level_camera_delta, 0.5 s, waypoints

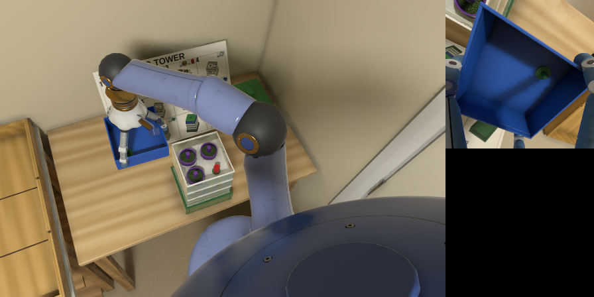R -171 804 489, 0 100 0, -93 0 -37, 142, tips 0 -82 145, 76 43 142, -78 43 141. Base. Camera 1047, 7 86 50, 100 -9 0

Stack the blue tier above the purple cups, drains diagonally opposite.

R572490491500570499499t500512504i479492507m520492508
